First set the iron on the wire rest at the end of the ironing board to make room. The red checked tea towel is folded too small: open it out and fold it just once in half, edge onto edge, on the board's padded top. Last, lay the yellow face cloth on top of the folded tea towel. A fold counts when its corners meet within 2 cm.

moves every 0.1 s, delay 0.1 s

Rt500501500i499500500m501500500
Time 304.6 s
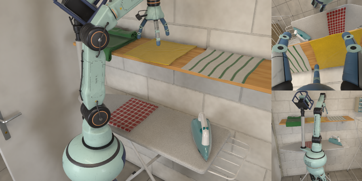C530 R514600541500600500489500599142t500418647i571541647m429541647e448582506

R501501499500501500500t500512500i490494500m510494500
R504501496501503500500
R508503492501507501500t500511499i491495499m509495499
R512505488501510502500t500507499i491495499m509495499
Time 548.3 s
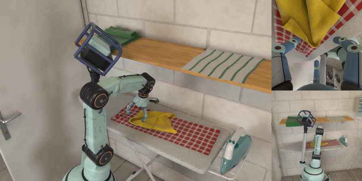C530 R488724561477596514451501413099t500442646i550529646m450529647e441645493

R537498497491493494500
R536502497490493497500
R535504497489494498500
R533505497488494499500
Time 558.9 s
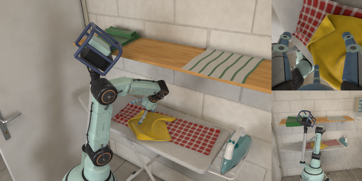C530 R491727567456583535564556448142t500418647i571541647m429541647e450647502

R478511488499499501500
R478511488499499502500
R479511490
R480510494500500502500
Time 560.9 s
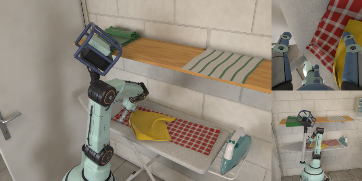C530 R460734585449579535561561450142t500418647i571541647m429541647e448646498

R496487508
R497489505501499501500
R498492503501499501500
R499496502
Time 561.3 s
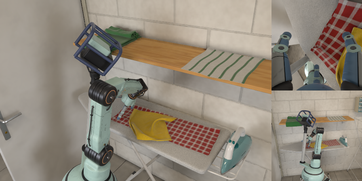C530 R459729588448578535561563452142t500418647i571541647m429541647e449646499

hold
hold
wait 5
R498500503501500500500
R496500506502499499500
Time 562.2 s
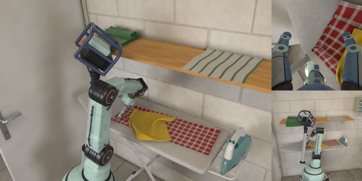C530 R458729589448578535561563452142t500418647i571541647m429541647e449646499

R493500511504499498500
R490501516506499497500
R488502518508498496500
R487503519508498496500
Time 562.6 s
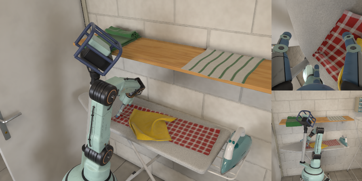C530 R455729595450577539565564458142t500418647i571541647m429541647e450646499

R489506515506499497500
R492509510504500498500
R494510505
R496509502501500500500
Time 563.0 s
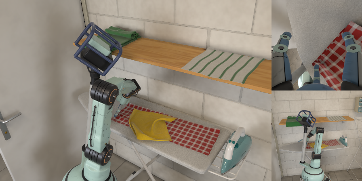C530 R451732601453576544568564464142t500418647i571541647m429541647e451647500

R498507501
R499504500
R498502499
R498501498
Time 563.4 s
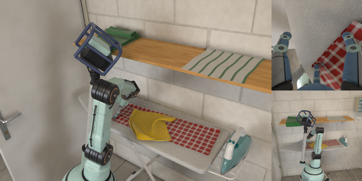C530 R450735601452576545568564464142t500418647i571541647m429541647e451647502

R496500497
R494500496
R493500494
R492499494
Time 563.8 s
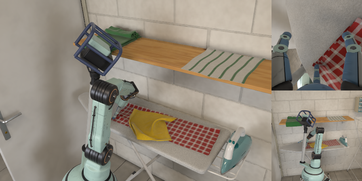C530 R448735600453576545568564464142t500418647i571541647m429541647e451647500

R492498494
R493496493
R496492493
R498489494
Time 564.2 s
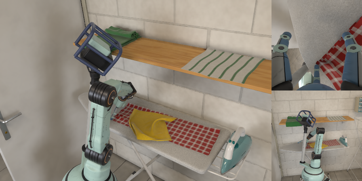C530 R444734597453576545568564464142t500418647i571541647m429541647e449646496

R500487494
R502487495
R502489496
R501493498
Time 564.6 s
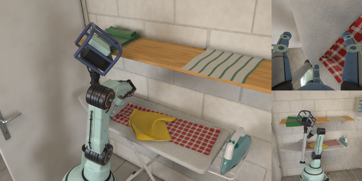C530 R445728594453576545568564464142t500418647i571541647m429541647e447646492

hold
hold
R500500500
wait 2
R502501503
R504502506
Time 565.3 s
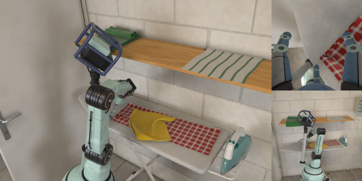C530 R445727594452576545568564464142t500418647i571541647m429541647e446646491

R506504509
R507506511
R506509511
R504512508
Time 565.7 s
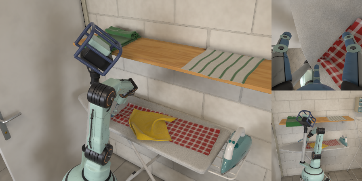C530 R447728597452576545568564464142t500418647i571541647m429541647e448646495

R502513505
R501512502
R500509501
R499506500
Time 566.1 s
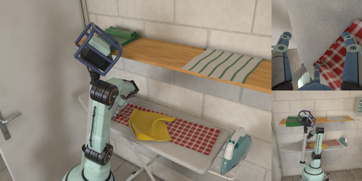C530 R448734600452576545568564464142t500418647i571541647m429541647e450647500

R499503500
R499501499
R498500498
R496500497
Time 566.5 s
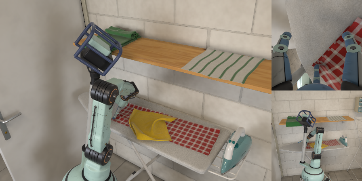C530 R448735600452576545568564464142t500418647i571541647m429541647e451647500

R496500496
R496500496
R497500497
hold
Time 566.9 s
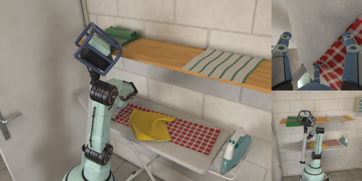C530 R447735598453576545568564464142t500418647i571541647m429541647e450647499

hold
R500500500
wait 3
R500501500
hold
R500501500m500501499
hold
R500501499
hold
R500501499
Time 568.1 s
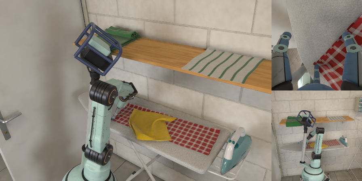C530 R446736598452576544568564464142t500418647i571541647m430540646e450647498

R500501498m498502500
R500501497
R500500496m497503499
R499501496m497504498
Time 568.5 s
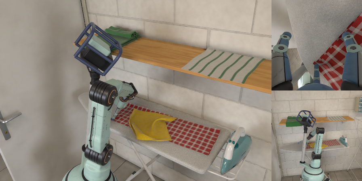C530 R446736597452576545568564464142t500418647i571541647m431539648e449646498

R499501497m497504498
hold
R500499499m496505498
R500497499
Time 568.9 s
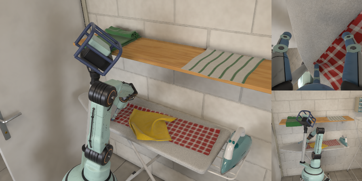C530 R446736596453576545568564464142t500418647i571541647m431539647e449646497

R500494499m496504498
R500491498m499501499
R501488496m501498501
R501486495m502497501
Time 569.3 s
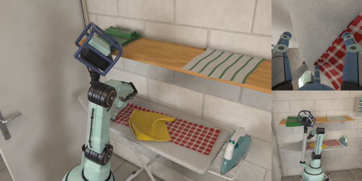C530 R446733595453576545568564464142t500418647i571541647m427544645e448646495

R502486495
R502488495
R501492495
R501495497
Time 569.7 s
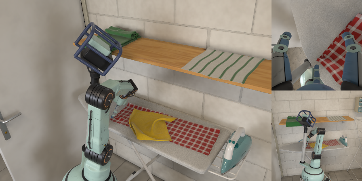C530 R447727593453576545568564464142t500418647i571541647m429541647e446646491

R500497499
R500499500
hold
hold
R502498501
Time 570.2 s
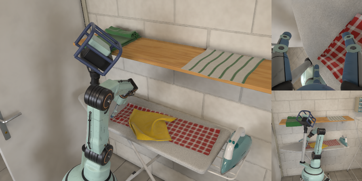C530 R447726592452576545568564464142t500418647i571541647m429541647e445646490

R505495502
R509491505
R512488506
R513487507
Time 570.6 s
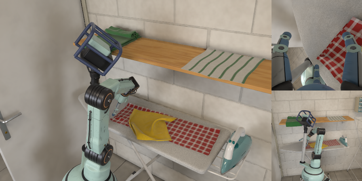C530 R450723594452576545568564464142t500418647i571541647m429541647e446646491

R512487507
R510490506
R507494504
R503497501
